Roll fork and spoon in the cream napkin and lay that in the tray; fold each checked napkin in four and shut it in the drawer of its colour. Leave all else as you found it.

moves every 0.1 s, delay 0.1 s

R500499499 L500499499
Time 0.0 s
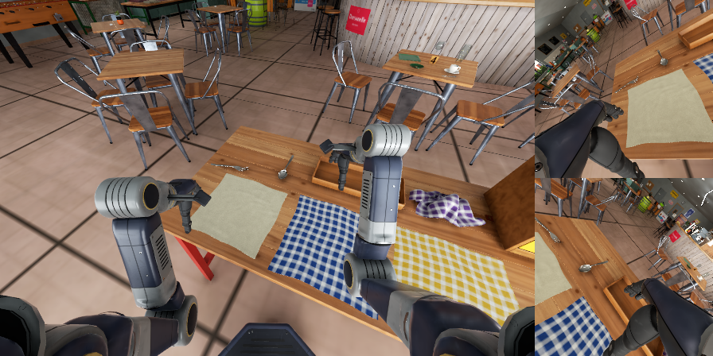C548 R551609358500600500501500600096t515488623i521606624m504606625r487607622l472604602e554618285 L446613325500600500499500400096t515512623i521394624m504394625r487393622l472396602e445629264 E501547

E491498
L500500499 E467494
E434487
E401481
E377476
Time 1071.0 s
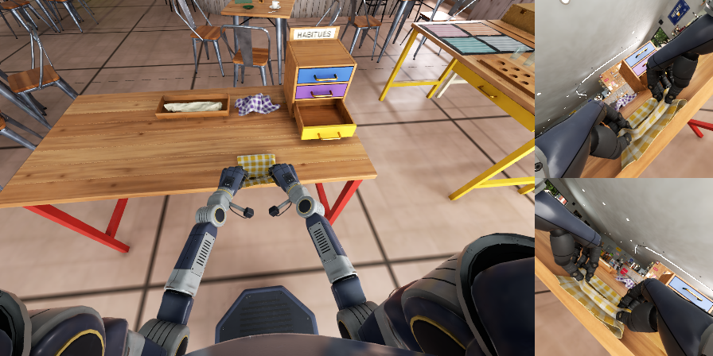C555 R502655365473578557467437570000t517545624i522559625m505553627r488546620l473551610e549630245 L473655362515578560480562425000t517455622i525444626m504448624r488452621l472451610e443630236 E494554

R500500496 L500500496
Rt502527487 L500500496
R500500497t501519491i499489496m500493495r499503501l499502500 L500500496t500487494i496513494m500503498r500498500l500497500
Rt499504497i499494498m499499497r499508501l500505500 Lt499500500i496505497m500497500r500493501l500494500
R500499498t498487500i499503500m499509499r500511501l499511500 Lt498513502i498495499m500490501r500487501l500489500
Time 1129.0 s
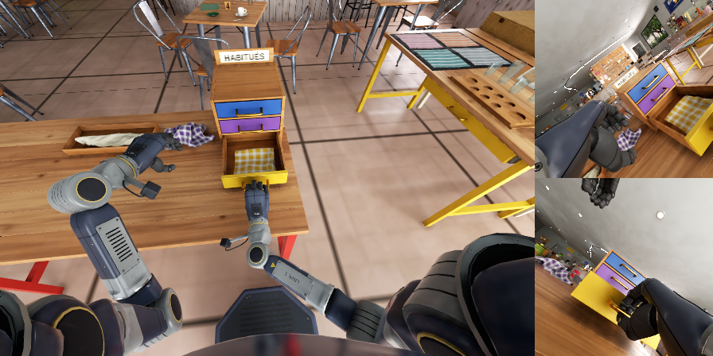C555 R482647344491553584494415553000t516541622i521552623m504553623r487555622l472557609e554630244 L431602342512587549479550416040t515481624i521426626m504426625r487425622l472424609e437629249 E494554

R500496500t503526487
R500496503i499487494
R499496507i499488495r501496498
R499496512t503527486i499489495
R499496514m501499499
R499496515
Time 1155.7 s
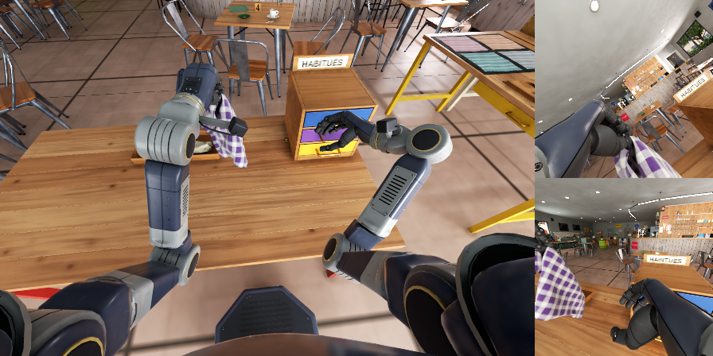C555 R534594353431571513489473596041t515519625i521575625m504575626r487576622l473578609e545623280 L466562361505567574495574433000t514460625i522449626m502450626r487453621l472451609e443617279 E494554

R497497499499499503500 L496477494502500499500
R498498499499499502500 L498480495502500500500
R499498499499500502500 L498484495502500500500
R499498499 L498488496
L498493497501500500500
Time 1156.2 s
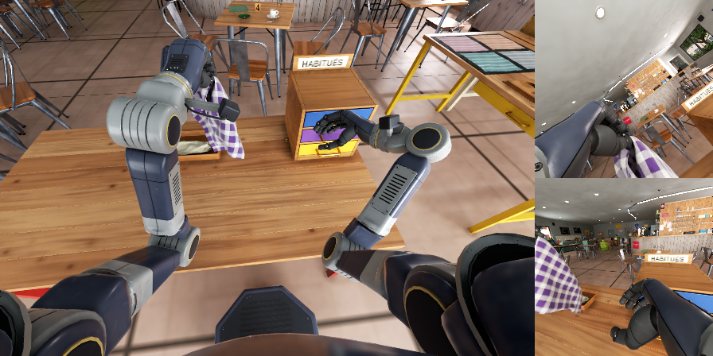C555 R533592353428568511490474596041t515519625i521575625m504574625r487575622l473577609e544623281 L464552359505564576496576436000t514460625i522449626m502450626r487453621l472451609e443612286 E494554

hold
hold
hold
hold
hold
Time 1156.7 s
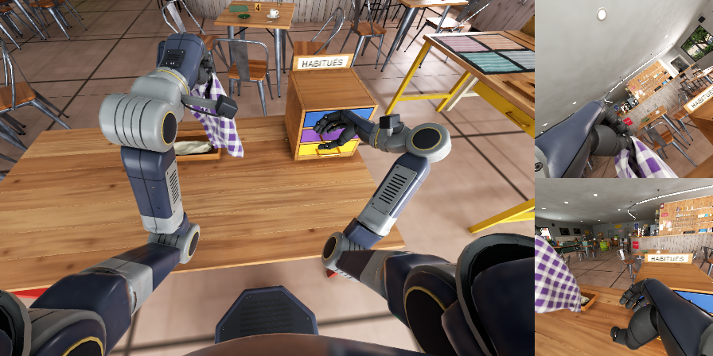C555 R533592353428568511490474596041t515519625i521575625m504574625r487575622l473577609e544623281 L464551358505564577495577436000t514460625i522449626m502450626r487453621l472451609e443612286 E494554

hold
hold
hold
hold
hold
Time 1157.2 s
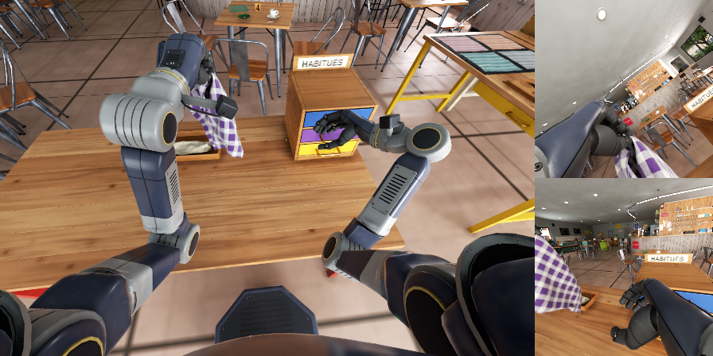C555 R533592353428568511490474596041t515519625i521575625m504574625r487575622l473577609e544623281 L464551358505564577495577436000t514460625i522449626m502450626r487453621l472451609e443612286 E494554

hold
hold
hold
hold
hold
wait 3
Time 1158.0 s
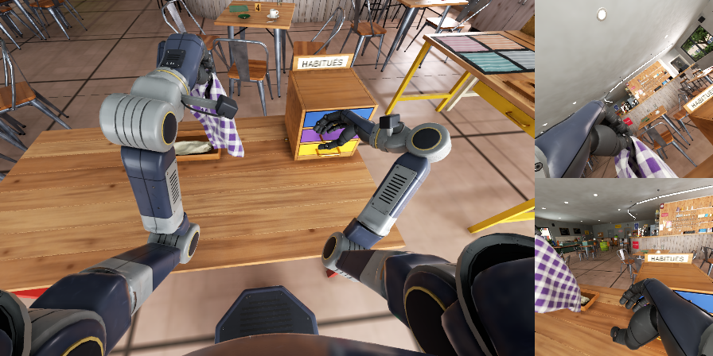C555 R533592353428568511490474596041t515519625i521575625m504574625r487575622l473577609e544623281 L464551358505564577495577436000t514460625i522449626m502450626r487453621l472451609e443612286 E494554

hold
hold
R500499499500500501500 L500497498500502500500
R500500499499499502500 L500495497501505500500
R499500499499499502500 L500494497501506500500
R499500500499500502500 L500494497501507499500
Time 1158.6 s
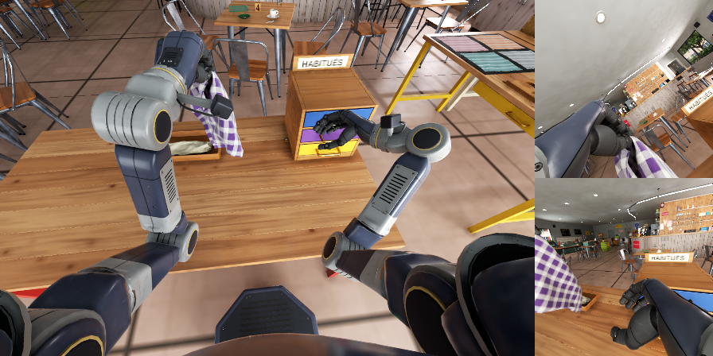C555 R533592353426567510490475596041t515519625i521575625m504574625r487575622l473577609e544622281 L464549358510563577492577437000t514460625i522449626m502450626r487453621l472451609e442611287 E494554

R500501500499500503500 L501493497501508499500
R500501500499499503500 L501492497501509499500
R500501500499499503500 L501491497501510500500
R500500500499499503500 L500491496501510500500
R500501500498500503500 L500491496501510499500
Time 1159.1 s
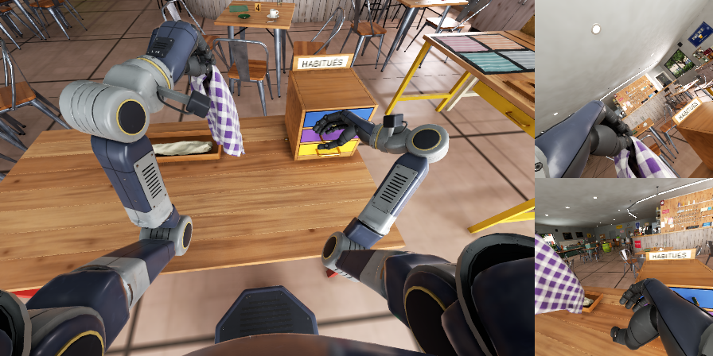C555 R533593353423563507490476597041t515519625i521575625m504574625r487575622l473577609e544622281 L466545357523562575482578440000t514460625i522449626m502450626r487453621l472451609e438609289 E494554

R500501500498500503500 L501491496501511499500i497520491
R500501500499499503500 L501490496501511499500
R500501501499499504500 L501490496501512499500
R500501501498499504500 L501490497502511499500
R500501500498499503500 L502491497502511500500
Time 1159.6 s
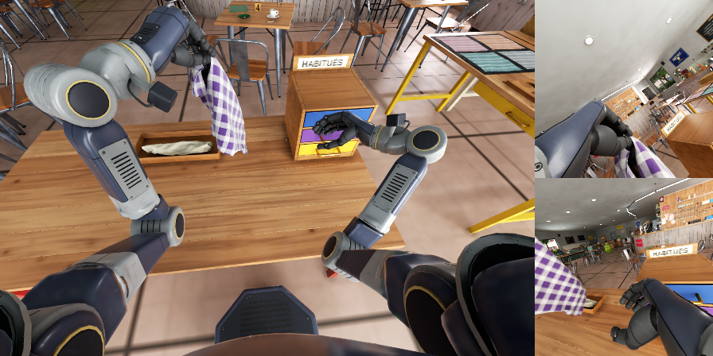C555 R533594354419558504490479597041t515519625i521575625m504574625r487575622l473577609e545622281 L467540355539560570471580447000t514460625i522449626m502450626r487453621l472451609e435605292 E494554

R500501500499499503500 L501491496501511500500
R500501500499499503500 L501491496501511499500
R500501500499500503500 L501491497501510499500
R501501500499500503500 L501492497501509499500
R500501500499499503500 L501493497501509499500
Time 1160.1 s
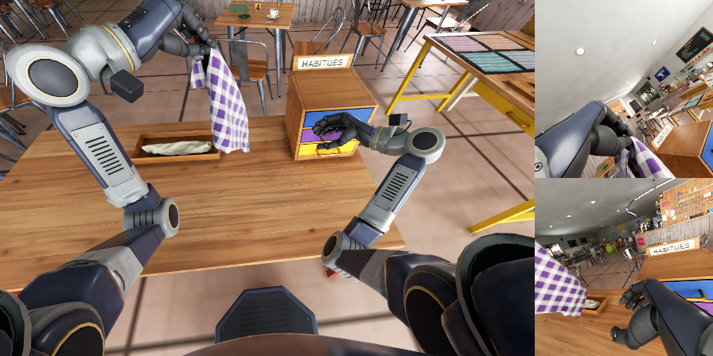C555 R533594354415553502490481598041t515519625i521575625m504574625r487575622l473577609e544622281 L468536354552559562462581455000t514460625i522449626m502450626r487453621l472451609e432601295 E494554

R500501500499499503500 L501493497501508500500
R500500500499500502500 L501493497501507500500
R500500500499500502500 L501493497501507500500
L500495497501506499500
R500500499499499501500 L500496498500504499500
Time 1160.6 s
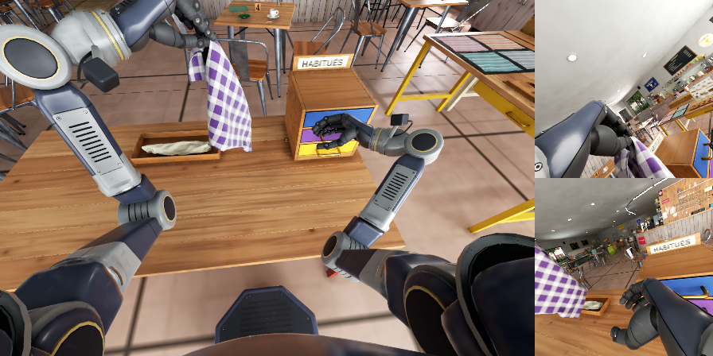C555 R533595355413550500490482598041t515519625i521575625m504574625r487575622l473577609e544622281 L469532353561557555457582462000t514460625i522449626m502450626r487453621l472451609e431598297 E494554

L500498499500502500500
L500499499
R500499499
hold
hold
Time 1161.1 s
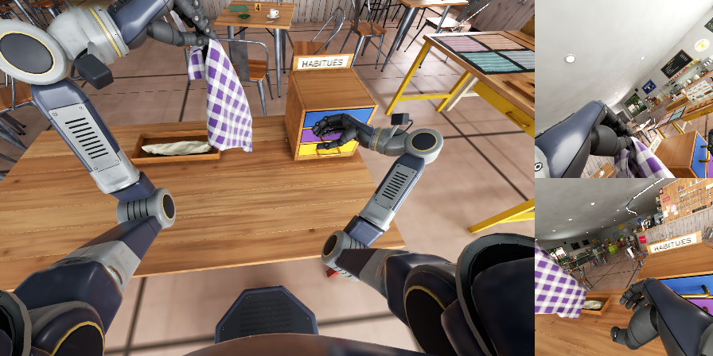C555 R533595355413549499489483598041t515519625i521575625m504574625r487575622l473577609e545622281 L469532353562557554457582463000t514460625i522449626m502450626r487453621l472451609e431598297 E494554

hold
hold
hold
L500500498
hold
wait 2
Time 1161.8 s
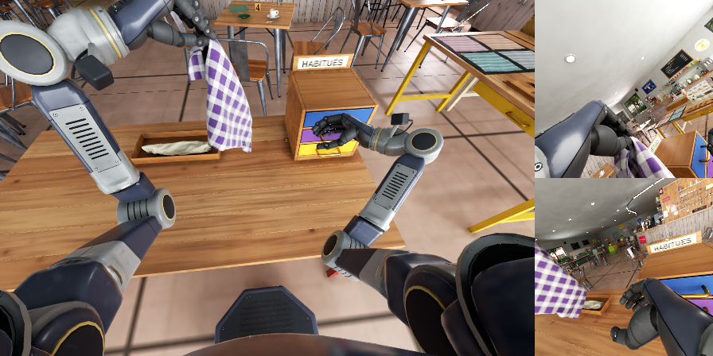C555 R533595355413549499489483598041t515519625i521575625m504574625r487575622l473577609e545622281 L469532353562557554457582463000t514460625i522449626m502450626r487453621l472451609e431598297 E494554

hold
hold
hold
B499502500
B494509500
B487519500
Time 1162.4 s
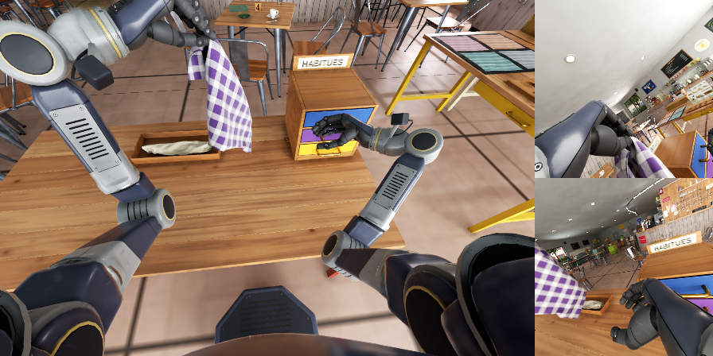C555 R533595355413549499489483598041t515519625i521575625m504574625r487575622l473577609e543622280 L469532352561558554456582462000t514460625i522449626m502450626r487453621l472451609e430598296 E494554

B479530500
B473539500
B469546501
B466550501
B465552500
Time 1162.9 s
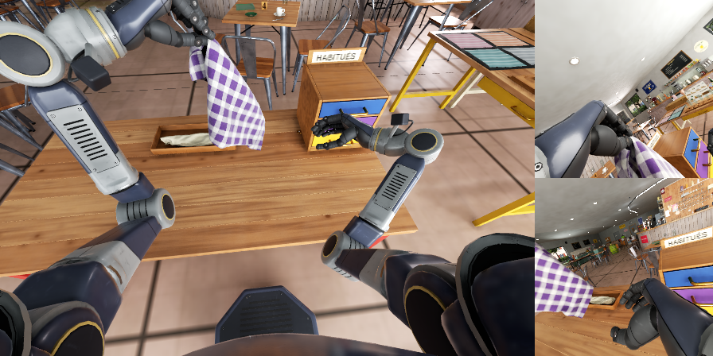C555 R533595355413549499489483598041t515519625i521575625m504574625r487575622l473577609e545622281 L469532352562557554457582463000t514460625i522449626m502450626r487453621l472451609e431598297 E494554

B466551500
B467548500
B470543500
B476537500
B482527500
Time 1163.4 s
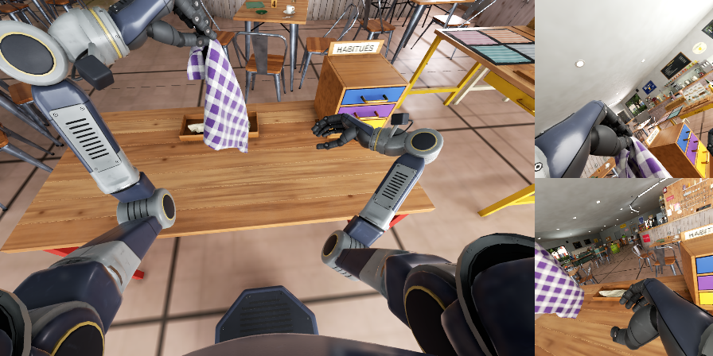C555 R533595355413550499489483598041t515519625i521575625m504574625r487575622l473577609e545622282 L469532353562557554457582463000t514460625i522449626m502450626r487453621l472451609e432598298 E494554

B489517500
hold
hold
hold
L501499498
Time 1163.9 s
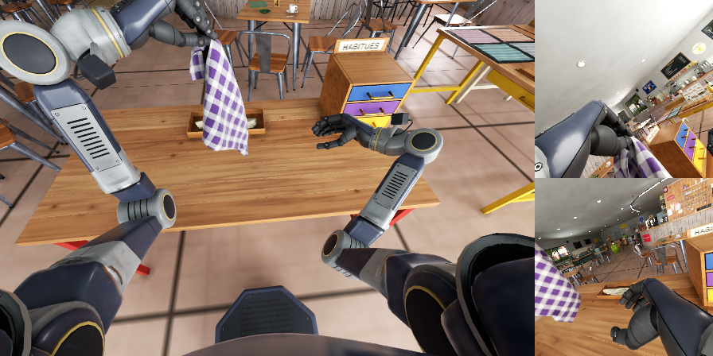C555 R533595355413549499489483598041t515519625i521575625m504574625r487575622l473577609e544622281 L470532353562558554456582462000t514460625i522449626m502450626r487453621l472451609e430598297 E494554

hold
hold
hold
hold
hold
